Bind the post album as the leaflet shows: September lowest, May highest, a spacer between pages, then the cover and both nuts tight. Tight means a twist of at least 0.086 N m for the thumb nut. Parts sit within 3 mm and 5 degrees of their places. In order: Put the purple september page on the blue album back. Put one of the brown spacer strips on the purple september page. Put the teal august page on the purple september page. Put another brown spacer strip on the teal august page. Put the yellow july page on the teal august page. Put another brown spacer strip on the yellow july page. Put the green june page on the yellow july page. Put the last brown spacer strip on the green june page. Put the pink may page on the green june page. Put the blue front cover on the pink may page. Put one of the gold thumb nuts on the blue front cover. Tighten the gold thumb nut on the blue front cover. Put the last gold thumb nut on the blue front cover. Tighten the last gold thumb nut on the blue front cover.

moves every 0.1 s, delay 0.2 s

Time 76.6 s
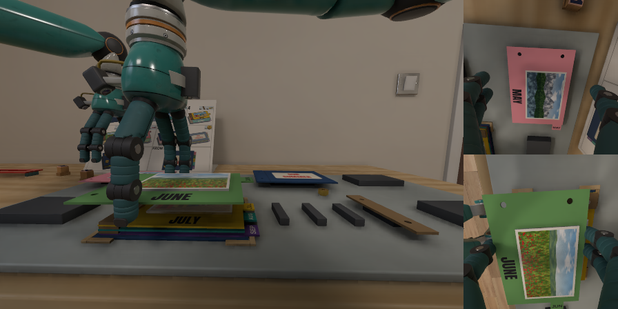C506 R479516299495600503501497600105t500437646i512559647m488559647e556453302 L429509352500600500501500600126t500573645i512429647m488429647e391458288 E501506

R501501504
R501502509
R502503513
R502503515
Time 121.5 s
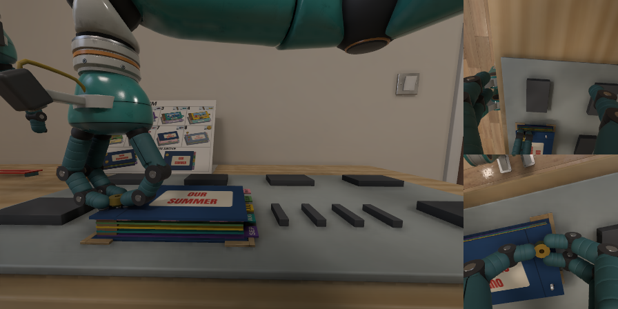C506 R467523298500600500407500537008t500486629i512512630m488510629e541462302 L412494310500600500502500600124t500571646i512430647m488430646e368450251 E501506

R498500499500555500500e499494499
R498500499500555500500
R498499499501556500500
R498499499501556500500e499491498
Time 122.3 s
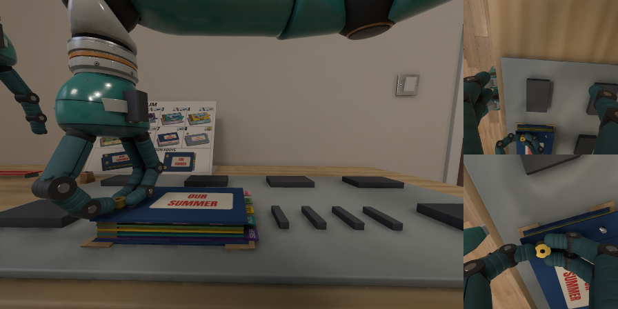C506 R467524297500600500554500584007t500487629i512512631m488510630e541459301 L412495310500600500502500600124t500571646i512430647m488430646e368450251 E501506

R499500500500551500500t500499500i500501500m500501500
R499500500501532500500t500497500i500502500m500503500
R500500500500512500500t500496500i500503500m500504500
R500500500500502500500t500496500i500504500m500504500
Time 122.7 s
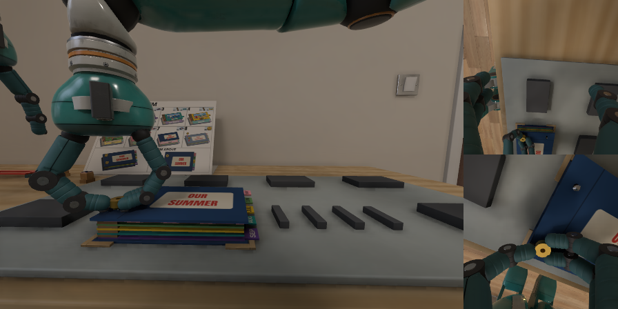C506 R466523297500600500592500539011t500485629i512514631m488512630e540456301 L412495310500600500502500600124t500571646i512430647m488430646e368450251 E501506

hold
R500500500500498500500m500502500
R500500500500481500500m500502500
R500499500500460500500
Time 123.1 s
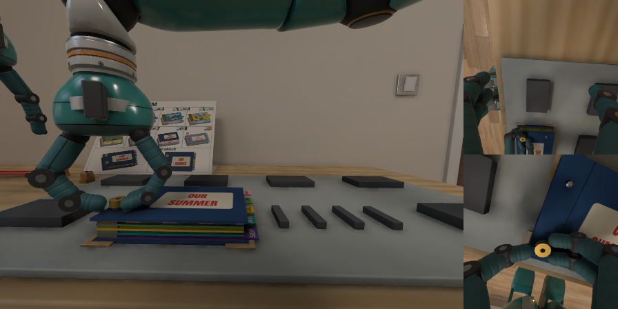C506 R466523297500600500592500540017t500482629i512517631m488515630e541456301 L412495310500600500502500600124t500571646i512430647m488430646e368450251 E501506

R500499500500448500500i500500499
R500500500500445500500e500504501
R501500500500444500500m500501501
R501499500500444500500
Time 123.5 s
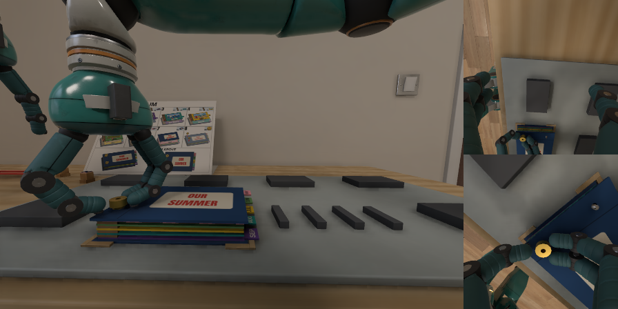C506 R466523297500600500535500594019t500481629i512517630m488517630e541458301 L412494310500600500502500600124t500571646i512430647m488430646e368450251 E501506

R500499501500445500500
R500501500500445500500e498503500
R500501500500444500500
R500500500500444500500
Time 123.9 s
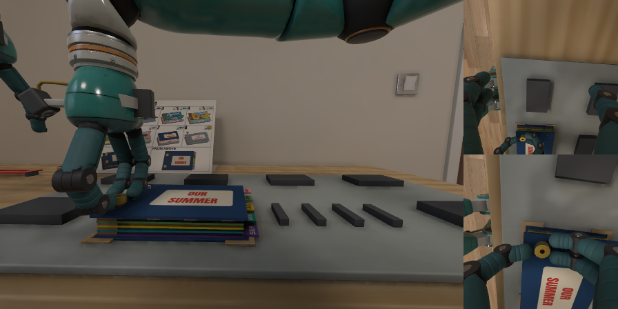C506 R467523297500600500455500589019t500481629i512517630m488517631e541461302 L412494310500600501502499600124t500571646i512430647m488430646e368450251 E501506

R500501500500445499500
R500500501500445500500e500503501
R500500501500445500500
R500500500500444500500
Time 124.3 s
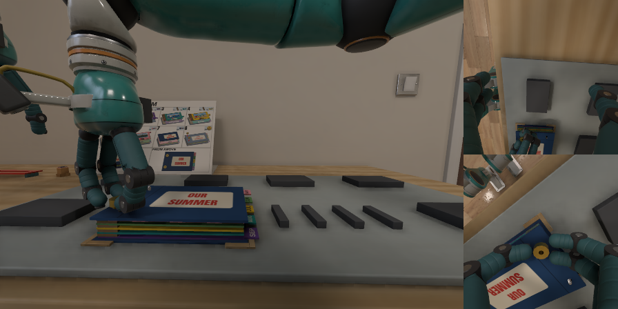C506 R467522298500600500404500527019t500481629i512517630m488517631e541462302 L412494310500600500502500600124t500571646i512430647m488430646e368450252 E501506

R499499500500444500500e500503500
R499500500500445500500
R499500500500445500500
R500501500500444499500e500503500
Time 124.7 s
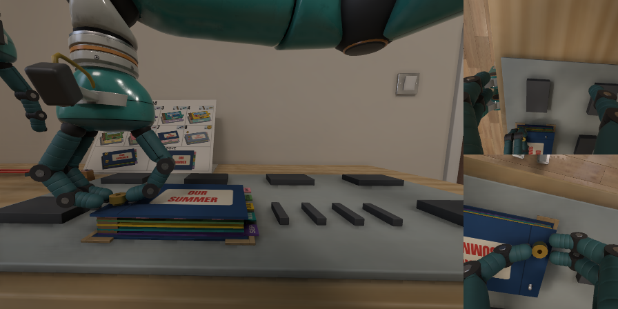C506 R466522298500600500410500457019t500481629i512517630m488517631e541464302 L412494310500600501502499600124t500571646i512430647m488430646e368450251 E501506

R500500500500444500500
R499500500500444500500e500501500
R499501500500445500500
R499500500500445500500
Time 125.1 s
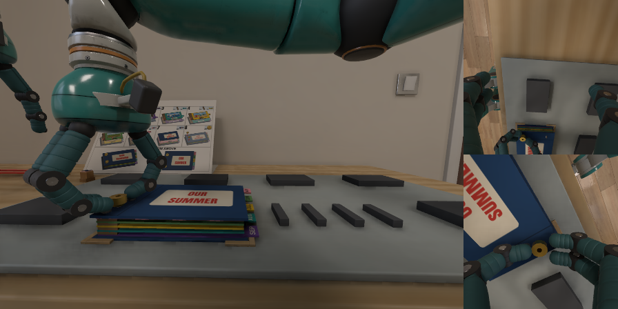C506 R466522297500600500471500404019t500481629i512517630m488517631e541465302 L412494310500600500502500600124t500571646i512430647m488430646e368450252 E501506

R500500499500445500500e499501500
R500500499500444500500t500503500i500498500m500497499
R500500500500444500500t500505500i500495500m500495499
R500501500500445500500m500495500e500501500
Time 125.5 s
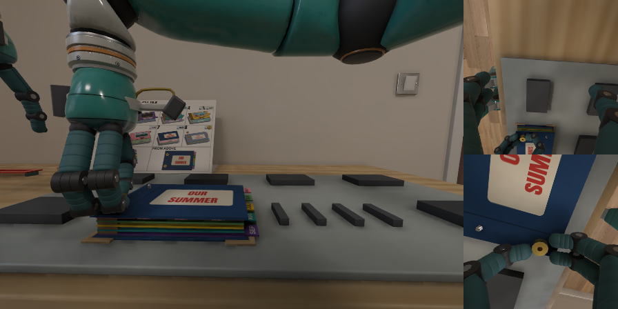C506 R466522297500600500551500414018t500482629i512517630m488517631e541466303 L412494310500600500502500600124t500571646i512430647m488430646e368450252 E501506

R500501499500445500500t500501500i500495500m500495500
R500500499500446500500i500500499m500501500
R500500499500463500500t500501499i500498498m500500499
R500500500500484500500t500504497i500497497m500499498
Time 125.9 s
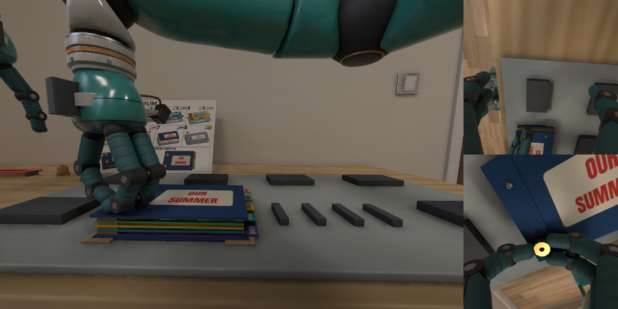C506 R466522297500600500598500478011t500485629i512514631m488512630e540467303 L412494310500600500502500600124t500571646i512430647m488430646e368450252 E501506

R500500500t500503498i500497499
Rt500502500m500499500
R500500500500502500500t500501500
R500499500500519500500
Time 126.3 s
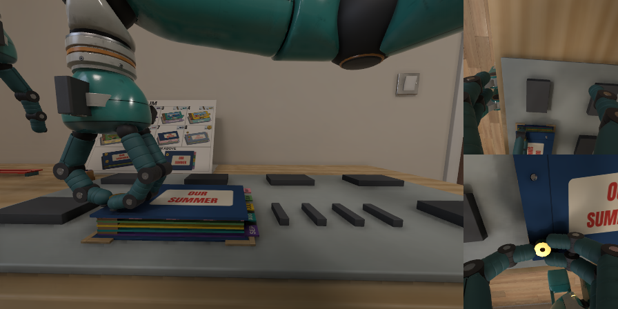C506 R466522297500600500600500492010t500486629i512514630m488511629e540468303 L412494310500600500502500600124t500571646i512430647m488430646e368450251 E501506

R499499500500541500500i500497499e501496500
R499500500500552500500t500502499i500497499m500499500
R500500500500555500500
R500499500500556500500t500503499i500496499m500498500
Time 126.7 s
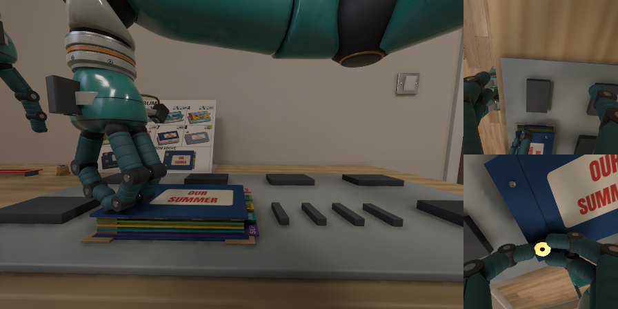C506 R466522297500600499578500437010t500486629i512513630m488511630e540466303 L412494310500600500502500600124t500571646i512430647m488430646e368450252 E501506

R500500499500556500500t500504498e498494499
R500500499500556500500i500496498m500498499
R499500499500555500500
R499500499500555500500
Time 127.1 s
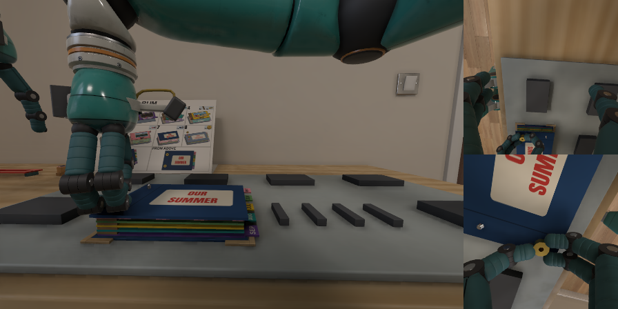C506 R466523297500600500506500400008t500486629i512512630m488509629e541466302 L412494310500600500502500600124t500571646i512430647m488430646e368450251 E501506

R500499499500555500500t500505498
R500500499500555500500e501496500
R499500499500556500500
R499499498500556500500
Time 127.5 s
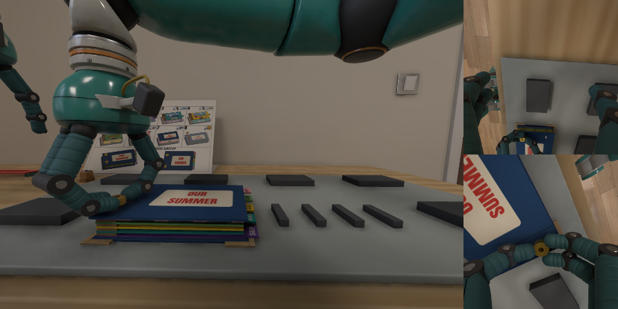C506 R466523298500600500439500421008t500486629i512512630m488509629e541465302 L412494310500600500502500600124t500571646i512430647m488430646e368450251 E501506

R499499498500555500500e498494499
R499500498500555500500t500505497i500498499
R499500498500556500500
R498500498500555500500
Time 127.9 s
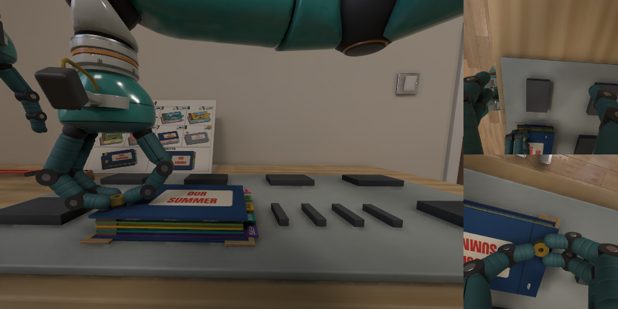C506 R467523298500600500400500492008t500485629i512512630m488509629e541463302 L412494310500600500502500600124t500571646i512430647m488430646e368450251 E501506

R498499498500555500500e499494499
R498499498501556500500
R498499498501556500500
R498499499500555501500
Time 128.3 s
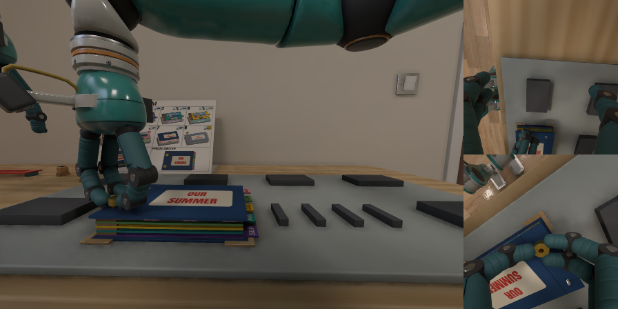C506 R467523298501600500427500568008t500486629i512512630m488509629e541461302 L412494310500600500502500600124t500571646i512430647m488430646e368450251 E501506

R498500499500556501500t500506497i500497499m500498499e499494499
R498500499500556500500m500497499
R498499499500555500500t500505498
R498499500500555500500
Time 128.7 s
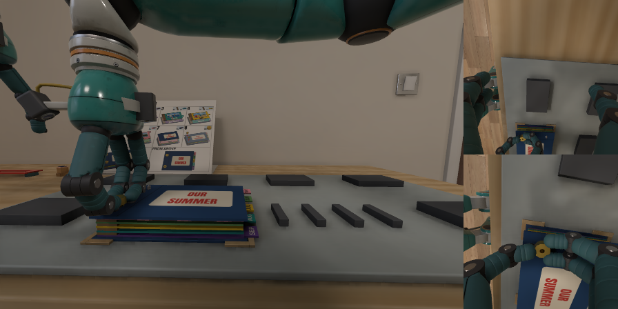C506 R467523297500600500501500600007t500487629i512512630m488510629e541460302 L412494310500600500502500600124t500571646i512430647m488430646e368450251 E501506

R498499500500555500500t500504498i500497499e497491498
R498500500500555500500t500502499i500499499m500499499
R498499500501554500500t500499500i500501500m500501500
R499499500500538500500t500498500i500502500m500502500
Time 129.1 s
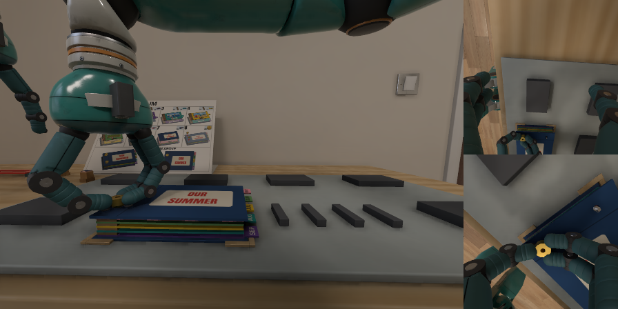C506 R466523297500600499574500567007t500487629i512512631m488510630e541457301 L412494310500600500502500600124t500571646i512430647m488430646e368450252 E501506

R499500499500516500500t500496500i500503500m500503500
Rt500495500i500504500m500503500
R500500500t500497500m500503500
R501500500500499500500i500502499
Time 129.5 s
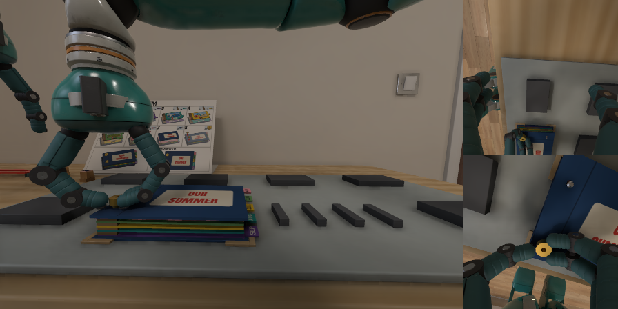C506 R466522297500600500592500539015t500483629i512516631m488514630e540456301 L412494310500600500502500600124t500571646i512430647m488430646e368450251 E501506

R501500500500483500500
R501499500500461500500m500501500e502503501
R501499500500448500500m500502500
R501500500500445500500
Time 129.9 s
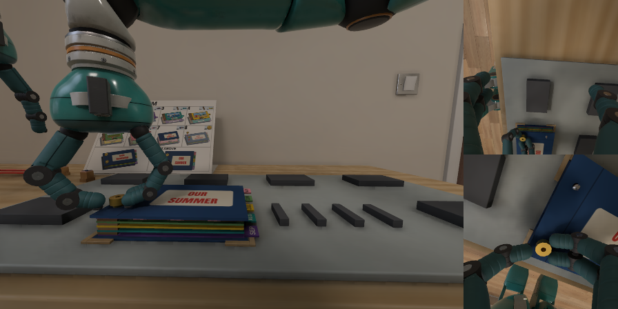C506 R466522297500600500578500562018t500482629i512518630m488516630e541457301 L412494310500600500502500600124t500571646i512430647m488430646e368450252 E501506

R501501500500444500500e501505501
R501500500500444500500t500499500
R501500501500445500500
R500501501500445500500e500506501
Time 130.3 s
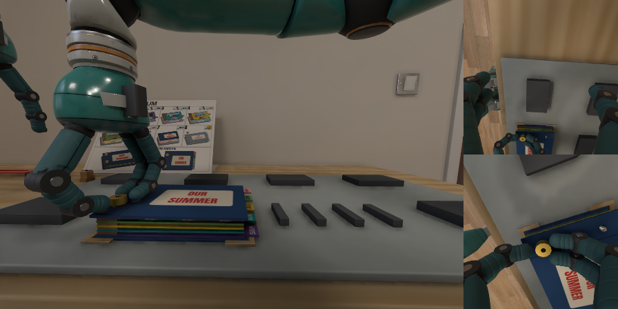C506 R467522297500600500497500600019t500482629i512518630m488517630e541459302 L412494310500600500502500600124t500571646i512430647m488430646e368450251 E501506

R500500501500444500500i500500501m500500501
R500499501500444499500
R500500500500445499500e500502500
R500501500500445500500
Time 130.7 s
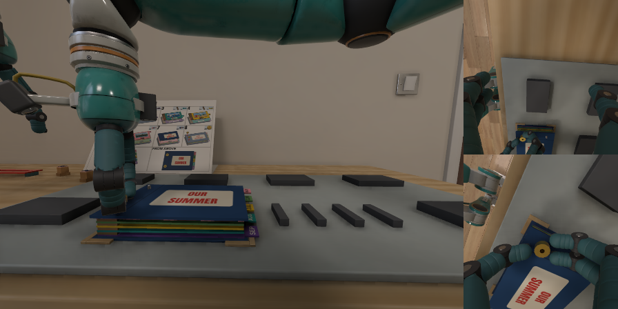C506 R467522297500600500424500565020t500481629i512518631m488517631e541462302 L412494310500600500502500600124t500571646i512430647m488430646e368450251 E501506

R500500501500444500500
R500500501500444500500e499502500
R499500501500444500500
R499500500500445500500
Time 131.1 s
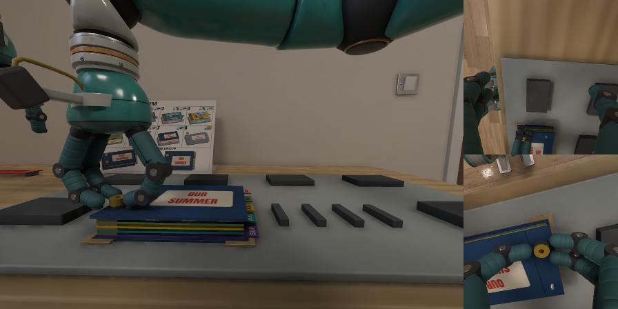C506 R467523298500600500400500498020t500481629i512518631m488517631e541463302 L412494310500600500502500600124t500571646i512430647m488430646e368450251 E501506

R499501500500445500500
R499500500500444500500e498501500
R499500500500444499500
R500499500500445500500
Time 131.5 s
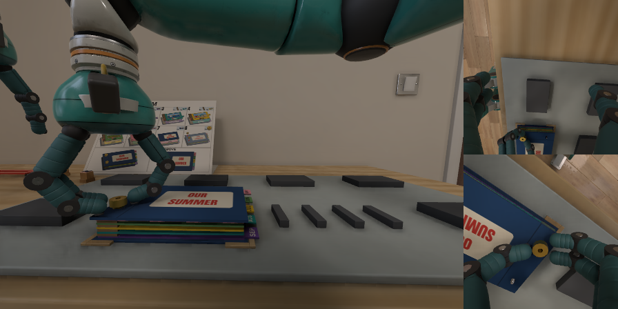C506 R466522298500600500442500419020t500481629i512518631m488517631e541465302 L412494310500600500502500600124t500571646i512430647m488430646e368450251 E501506

R500500499500445500500
R500500500500444500500e499501500
R499500499500444500500
R500500499500445500500t500502501i500498500m500498500
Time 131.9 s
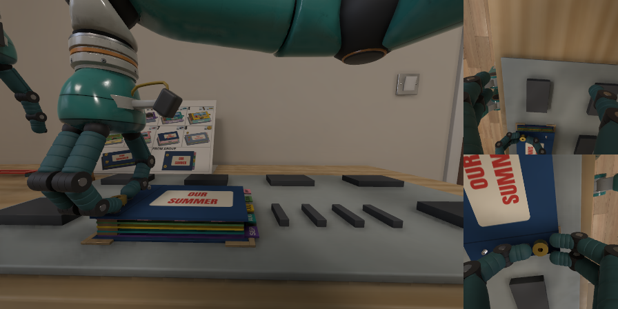C506 R466522297500600500511500401020t500481629i512518631m488517631e541466302 L412494310500600500502500600124t500571646i512430647m488430646e368450251 E501506

R500501499500445500500t500505501i500495500m500495500
R500501500500444500500t500505500i500495500m500495500e499500500
R500501499500444500500t500500499i500495500m500495500
R501500499500445500500t500500498i500500499m500500499
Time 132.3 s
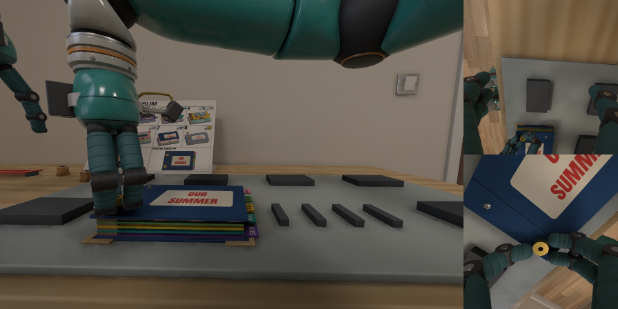C506 R466522297500600500580500441013t500484630i512514631m488514631e541467303 L412494310500600500502500600124t500571646i512430647m488430646e368450251 E501506

R500500499500461500500t500502498i500498498m500499498
R500500500500483500500t500504498i500498498m500498498
Rt500503499m500499499
Rt500501500
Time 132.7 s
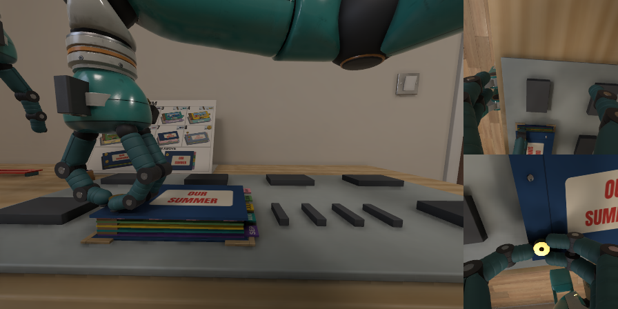C506 R466522297500600500600500492011t500485628i512514630m488512629e541468303 L412494310500600500502500600124t500571646i512430647m488430646e368450251 E501506

Rt500501500
R500500500500516500500
R500500500500539500500m500500501e500495500
R499500500500552500500t500502500
R499499500500555500500t500502499i500498499m500499500
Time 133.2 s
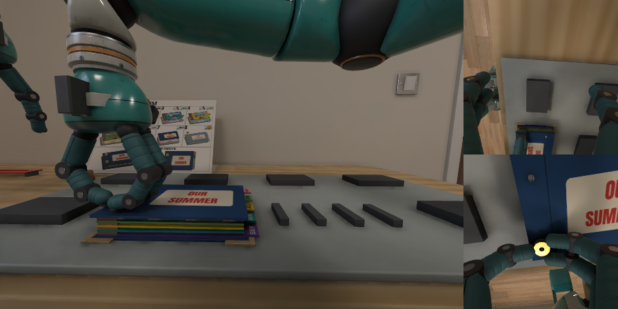C506 R466522297500600499597500475010t500485629i512513630m488511629e541467303 L412494310500600500502500600124t500571646i512430647m488430646e368450252 E501506

R499499500500556500500t500503499i500498499
R500500499500556500500i500497499m500498499
R500500499500555500500t500504498e498495499
R499500499500556500500i500497499m500498499
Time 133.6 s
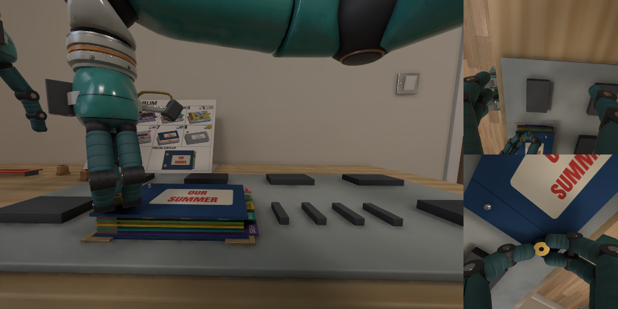C506 R466522297500600500548500412010t500485629i512513630m488511629e541466303 L412494310500600500502500600124t500571646i512430647m488430646e368450252 E501506

R499500499500556500500t500505498
R500500499500555500500i500496499m500498500
R499499499500555500500t500506498e501497500
R499500499500556500500
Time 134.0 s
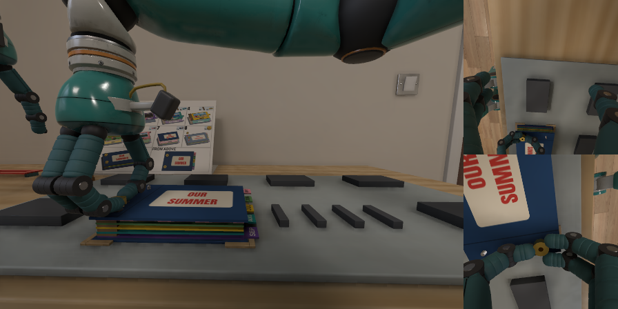C506 R466523298500600500468500405008t500485629i512512630m488509629e541466302 L412495310500600500502500600124t500571646i512430647m488430646e368450251 E501506

R499500499500556500500
R499500499500555500500t500505497e499494499
R499500499500555500500
R499500499500556500500i500498498
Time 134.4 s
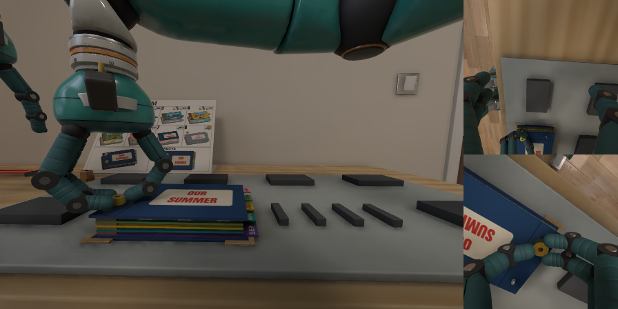C506 R466523298500600500405500469008t500485630i512511630m488508629e541464302 L412494310500600500502500600124t500571646i512430647m488430646e368450251 E501506

R499500499500556501500
R498500499501555500500e499494499
R498500499500556500500
R498499499500556500500
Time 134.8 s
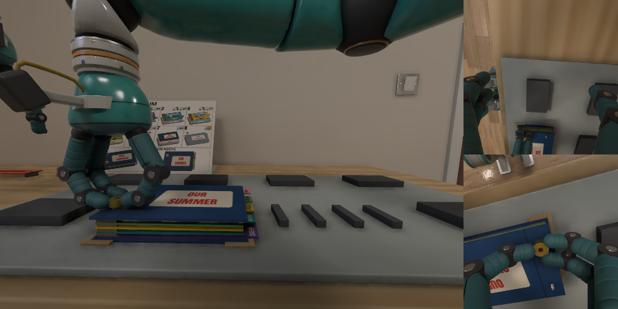C506 R467523298500600500413500549008t500485629i512511630m488508629e541463302 L412495310500600500502500600124t500571646i512430647m488430646e368450251 E501506

R498500499500555500500
R498500499501555500500e499493499
R498499499501556501500i500498499m500498498
R498499499500556501500
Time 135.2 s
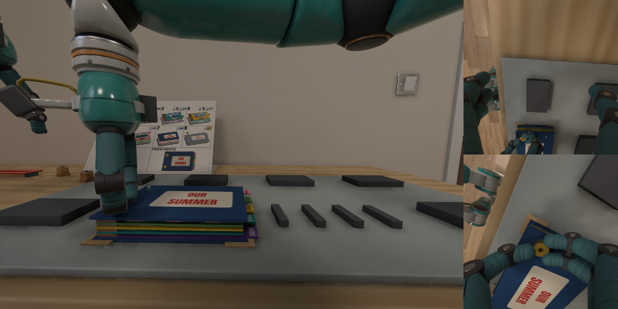C506 R467523297501600500477500597007t500486629i512511630m488509629e541461302 L412494310500600500502500600124t500571646i512430647m488430646e368450251 E501506

R498499500500556500500e498492498
R498499500500556500500t500504499
R498499500500556500500t500502499i500499499m500499499
R499500500500555500500t500499500i500500499m500500501
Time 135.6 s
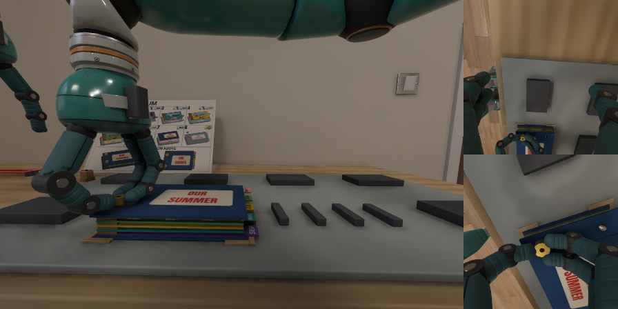C506 R467523297500600500557500582007t500487629i512512630m488509629e541458301 L412495310500600501502499600124t500571646i512430647m488430646e368450251 E501506

R499499500500539500500t500498500i500501500m500502500
R499500500500517500500t500496500i500503500m500503500
R500500500t500495500i500504500m500504500
Rt500497500m500503500
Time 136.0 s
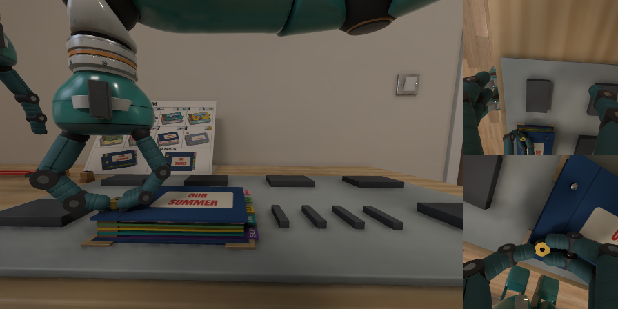C506 R466523297500600499592500540011t500485630i512514630m488511630e541458301 L412495310500600500502500600124t500571646i512430647m488430646e368450251 E501506

hold
R500500500500487500500m500503500e500499500
R500500500500466500500
R501499500500450500500
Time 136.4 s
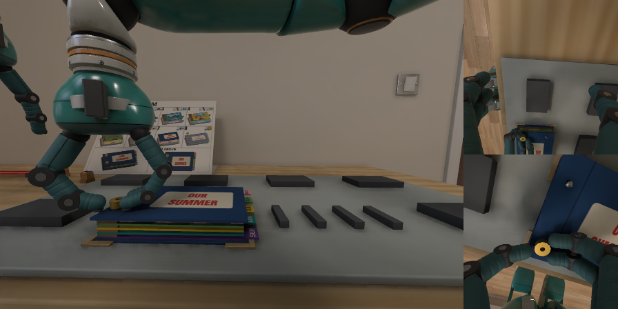C506 R466523297500600499589500546018t500481629i512517630m488515630e541457301 L412495310500600500502500600124t500571646i512430647m488430646e368450251 E501506

R501499500500445500500m500502500e502504501
R501500500500445500500
R500500500500445500500
R500501500500444500500e501505501
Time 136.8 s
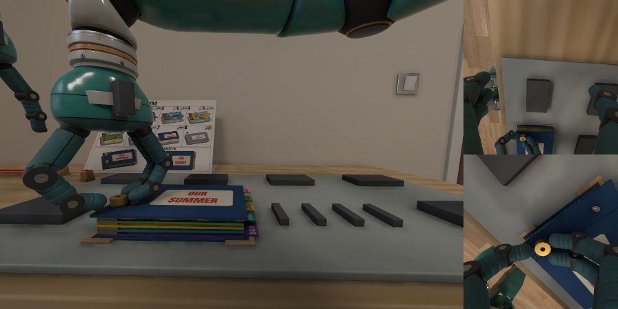C506 R467522297500600500532500595019t500481629i512517630m488517630e541459302 L412494310500600500502500600124t500571646i512430647m488430646e368450251 E501506

R500501501500444500500
R500500501500444500500
R500500501500445500500e499502500
R500500501500445500500
